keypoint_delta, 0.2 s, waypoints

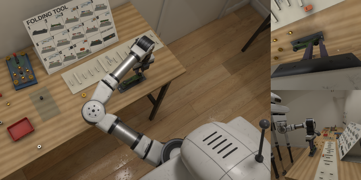R 141 1213 687, 0 100 0, 88 0 47, 22. Base. Camera 2143, 9 90 43, 100 -10 0

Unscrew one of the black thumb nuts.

R503503496495499509503499488 B500500500
